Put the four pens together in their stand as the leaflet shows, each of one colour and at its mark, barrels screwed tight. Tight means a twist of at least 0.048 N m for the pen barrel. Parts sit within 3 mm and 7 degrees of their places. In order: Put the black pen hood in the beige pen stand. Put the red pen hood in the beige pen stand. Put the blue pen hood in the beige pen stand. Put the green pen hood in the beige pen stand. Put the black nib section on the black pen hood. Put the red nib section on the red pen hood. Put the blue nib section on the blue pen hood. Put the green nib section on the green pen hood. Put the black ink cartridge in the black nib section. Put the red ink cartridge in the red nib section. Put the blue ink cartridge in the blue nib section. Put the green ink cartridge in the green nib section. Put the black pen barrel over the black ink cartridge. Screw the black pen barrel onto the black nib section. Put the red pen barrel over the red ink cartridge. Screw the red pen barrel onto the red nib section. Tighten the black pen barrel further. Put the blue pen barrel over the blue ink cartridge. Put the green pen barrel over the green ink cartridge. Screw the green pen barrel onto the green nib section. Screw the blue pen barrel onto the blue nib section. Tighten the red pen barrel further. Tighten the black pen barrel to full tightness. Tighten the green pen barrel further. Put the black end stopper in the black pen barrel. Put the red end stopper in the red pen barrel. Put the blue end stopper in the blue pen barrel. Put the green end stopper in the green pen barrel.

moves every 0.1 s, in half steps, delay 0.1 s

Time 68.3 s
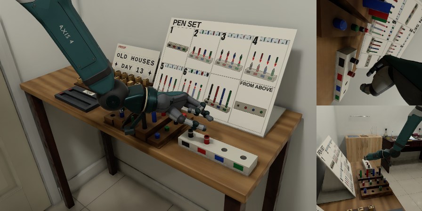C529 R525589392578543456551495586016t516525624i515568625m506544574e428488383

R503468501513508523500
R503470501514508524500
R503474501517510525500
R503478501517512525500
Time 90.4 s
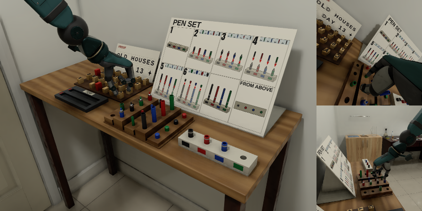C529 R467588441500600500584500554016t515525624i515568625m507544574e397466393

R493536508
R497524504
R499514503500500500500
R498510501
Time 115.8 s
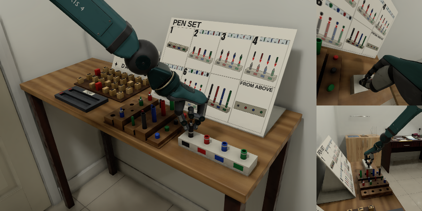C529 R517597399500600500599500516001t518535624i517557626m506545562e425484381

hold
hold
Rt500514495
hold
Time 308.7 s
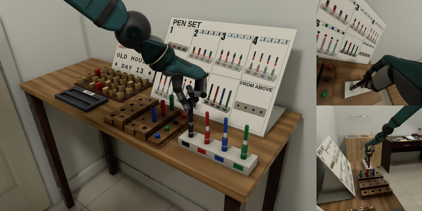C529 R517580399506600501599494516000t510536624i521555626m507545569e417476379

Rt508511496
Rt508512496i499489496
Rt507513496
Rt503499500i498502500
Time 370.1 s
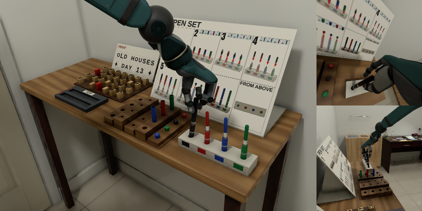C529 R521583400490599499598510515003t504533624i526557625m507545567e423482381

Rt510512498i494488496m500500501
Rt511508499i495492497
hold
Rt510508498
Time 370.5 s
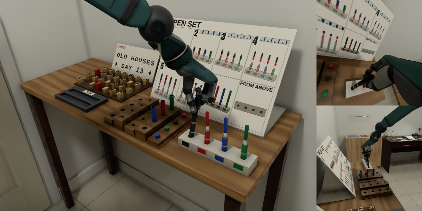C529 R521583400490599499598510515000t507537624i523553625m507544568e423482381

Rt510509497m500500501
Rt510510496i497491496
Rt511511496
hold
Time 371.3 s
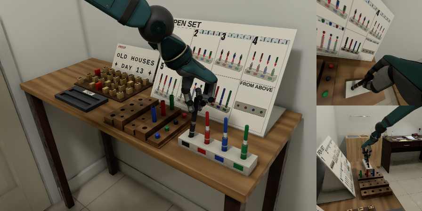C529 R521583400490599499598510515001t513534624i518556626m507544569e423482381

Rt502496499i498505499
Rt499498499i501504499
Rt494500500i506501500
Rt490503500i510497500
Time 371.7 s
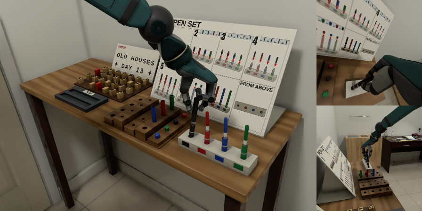C529 R521583400490599499598510515007t515530624i516560625m507544569e423482381

Rt489506500i509495500
Rt494507500i505494500
Rt502509500i499492499
Rt509512498i495488497
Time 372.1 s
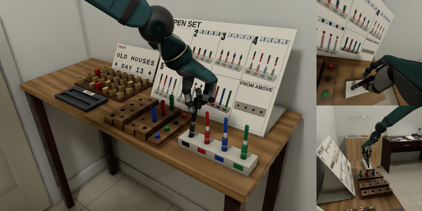C529 R521583400490599499598510515001t504535624i527556625m507544569e423482381

Rt510512498i494488496
Rt511507499i496492497
hold
Rt511508498i497492497
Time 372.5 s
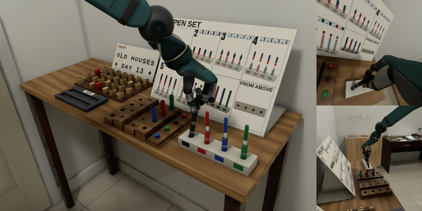C529 R521583400490599499598510515000t506538624i523552625m507544569e423482381

Rt511509497i497492496
Rt511510496i497491495
Rt511512495i497490495
hold
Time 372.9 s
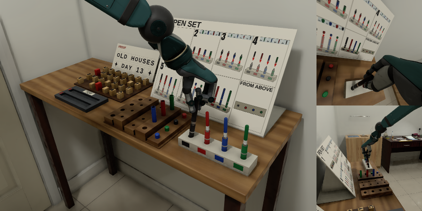C529 R521583400490599499598510515000t509535624i521554625m507544569e423482381

hold
hold
Rt503499499i498503500
Rt503496499i498506500
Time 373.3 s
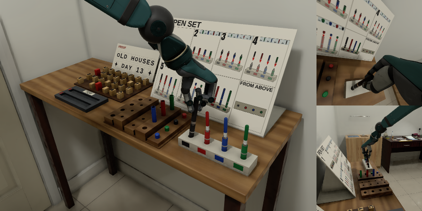C529 R521583400490599499598510515001t513533624i517555625m507544569e423482381

Rt501497500i499505500
Rt496499500i504503500
Rt491502500i508499500
Rt489505500i510495500
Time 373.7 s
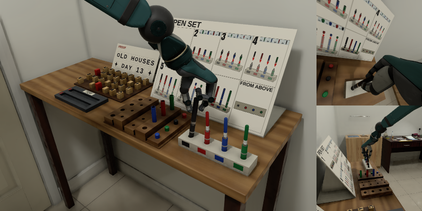C529 R521583400490599499598510515008t514530624i517561625m507544569e423482381

Rt492507500i507494500
Rt499508500i501493499
Rt506511499i496490498
Rt511512498i495488496
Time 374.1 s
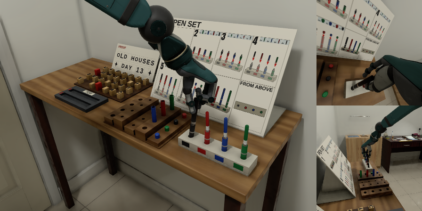C529 R521583400490599499598510515000t504537624i526553625m507544569e423482381

Rt511507499i496492498
Ri497492497
Rt510507498i496492496
R500502500t510509497
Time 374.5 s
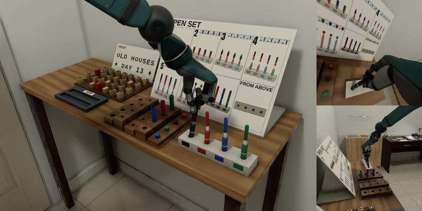C529 R521583400490599499598510515000t508537625i523553626m507544569e423482381

Rt511510496
Rt510512496i497490496
Rt510512495
Rt509513495
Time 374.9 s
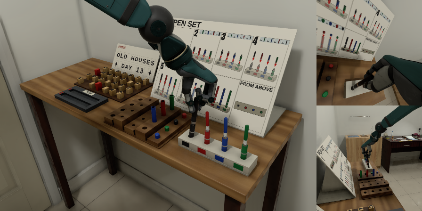C529 R521583400490599499598510515000t511534624i519555625m507544569e423482381

Rt508514495
Rt503500500i499502500
Rt502497500i499505500
Rt502496500i499505500
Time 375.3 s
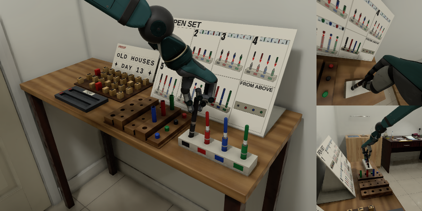C529 R521583400490599499598510515002t514533624i516556626m507544569e423482381

Rt498498499i502503499
Rt493501500i507500500
Rt489504500i510497500
Rt490506500i509495500
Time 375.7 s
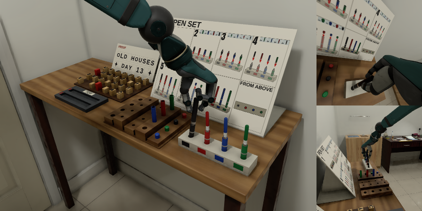C529 R521583400490599499598510515008t513530624i519560625m507544569e423482381

Rt496507499i504494499
Rt504510499i498491498
Rt509512498i494488496
Rt511508499i495491497
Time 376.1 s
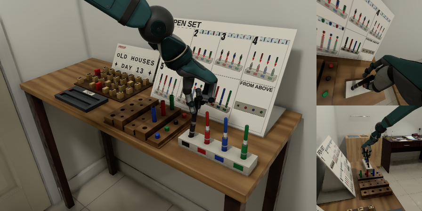C529 R521583400490599499598510515000t505537624i526553624m507544569e423482381

hold
Ri497493497
Rt510508498i497492497
hold
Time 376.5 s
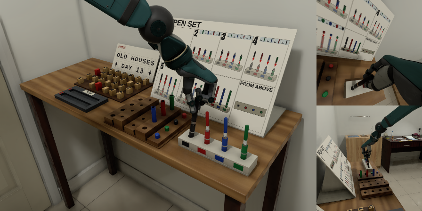C529 R521583400490599499598510515000t508537624i523553625m507544569e423482381

Rt510510497
Ri498491496
Rt509511496
Ri498490495
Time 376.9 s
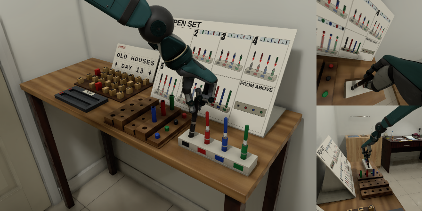C529 R521583400490599499598510515000t510536624i521555626m507544569e423482381

Rt502500500i499501500
Rt500498500i500503500
Rt499496500i501505500
Rt499498499i502503499
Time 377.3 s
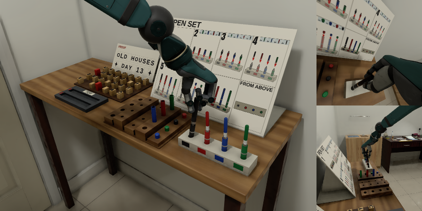C529 R521583400490599499598510515002t510533624i520557625m507544569e423482381

Rt497500500i504501500
Rt495503500i506498500
Rt494505500i506496500
Rt497505500i503495500
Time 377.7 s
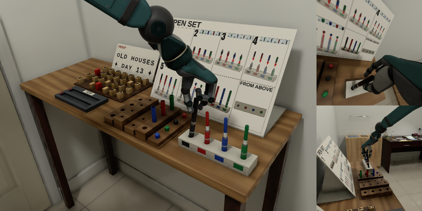C529 R521583400490599499598510515005t507532624i524559625m507544569e423482381

Rt502507499i498493499
Rt508510498i494489497
Rt510512498i494488496
Rt511507499i496492497
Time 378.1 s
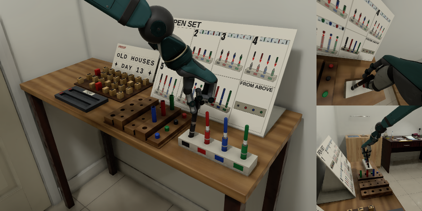C529 R521583400490599499598510515000t506538624i525552625m507544569e423482381

Ri497493497
hold
Ri498493497
hold
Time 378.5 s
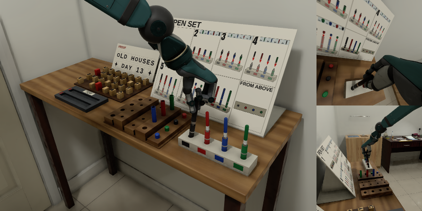C529 R521583400490599499598510515000t509536625i523553625m507544569e423482381

hold
hold
hold
hold
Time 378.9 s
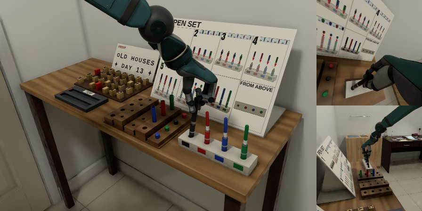C529 R521583400490599499598510515000t510536625i523554626m507544569e423482381

Rt504510497i498491496
Rt499504498i501497498
Rt495499499i503502500
Rt496497500i503503500
Rt500496500i499505500
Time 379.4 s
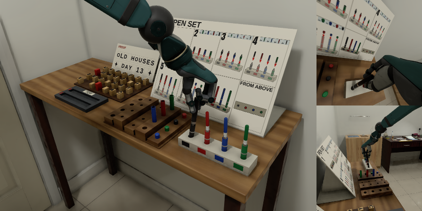C529 R521583400490599499598510515000t507536624i524554625m507544569e423482381

Rt505495500i495505500
Rt509496500i492504500
Rt499500500i501500500
Rt500501500i501500500m500500502
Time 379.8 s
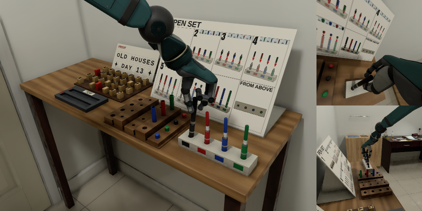C529 R521583400490599499598510515006t510531624i520560625m507544569e423482381

Rt503501500i497502500m500499504
Rt507500500i494503500m500499505
Ri495502500
Rt504499500
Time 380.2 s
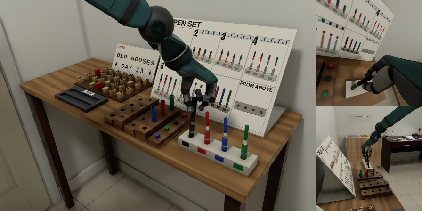C529 R521583400490599499598510515007t513531624i517562625m507543574e423482381

hold
Rt502500500
hold
Rt501499500i499502500
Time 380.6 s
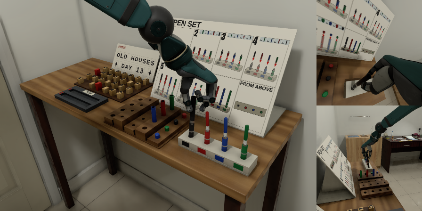C529 R521583400490599499598510515008t515530624i516563625m507543575e423482381

Rt501496500i499505500
Rt501496500
Rt501497500i500503500
Rt500498500
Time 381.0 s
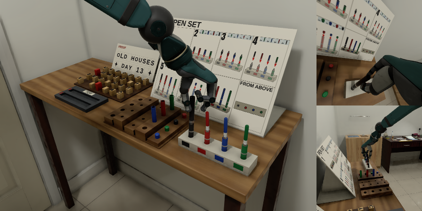C529 R521583400490599499598510515014t516526625i515567625m507543575e423482381

R498500501499498498500t500499500
R497498504496494497500t499501500
R495498504496490495500
R495498507495488494500
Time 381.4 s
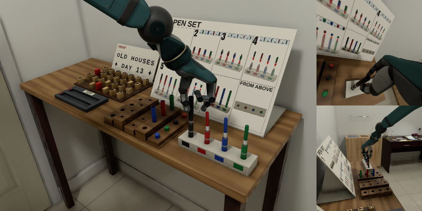C529 R520583400491600498598510517016t516525625i515567625m507543575e423482381

R495500507495488494500
R494500505496490495500
R497500504496494497500
hold
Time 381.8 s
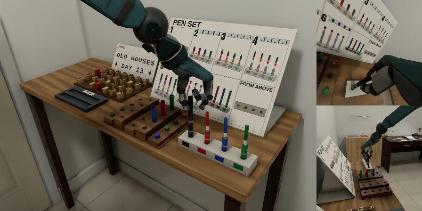C529 R519583401495600493597506525014t515526625i515567625m507543575e422481381

R500500500
hold
hold
R498500501499498498500
R496500502
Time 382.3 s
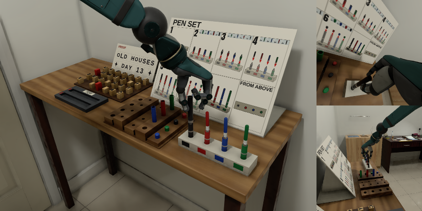C529 R519583401496600493596506526014t515526625i515567625m507543575e422481381

R495500503498496496500
R494500501498494492500
R492500502498494492500
R490498503498496492500
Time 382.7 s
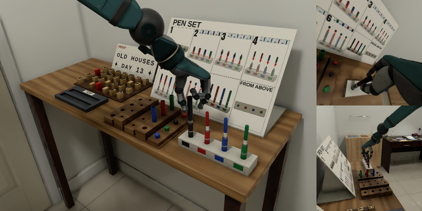C529 R519583402499600491596503529014t515526625i515567625m507543575e421480381

R495498503499496494500
R496500502498496496500
R498502501499498498500
hold
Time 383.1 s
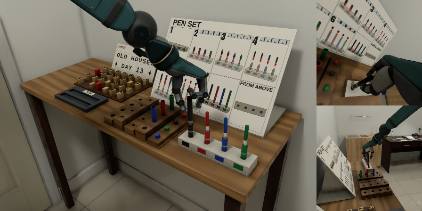C529 R517583402504599490595499531014t515526625i515567625m507543575e419478381

hold
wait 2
Rt500506500i500496500
hold
Rt500505500i500496500
